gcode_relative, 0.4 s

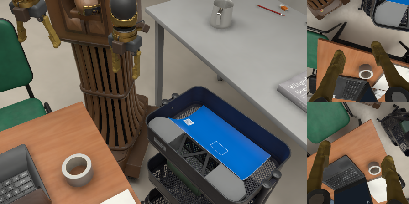R 431 3 1045, 0 0 -100, 0 100 0, 100. L 407 262 964, 4 -2 -100, 19 98 -1, 53. Camera 1060 520 1529, -68 -18 -71, -25 97 0

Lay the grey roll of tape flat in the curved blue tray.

T2 G91 G1 X80.0 Y-34.6 Z-15.3 A-0.5 B-3.1 C-7.7 S52.9
